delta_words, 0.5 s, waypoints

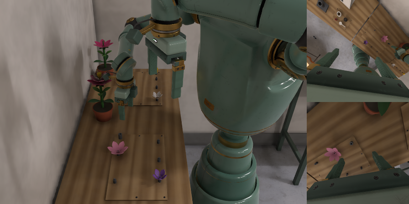R -104 722 998, 0 100 1, 27 -1 96, 84. L 27 370 633, 0 100 0, -44 0 90, 110. Base. Camera 858, 0 56 83, 100 -1 0

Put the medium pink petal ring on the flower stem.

R left 17 down 36 near 106 tipnear 1 ccw 15 L right 0 tipaway 0 B500500500
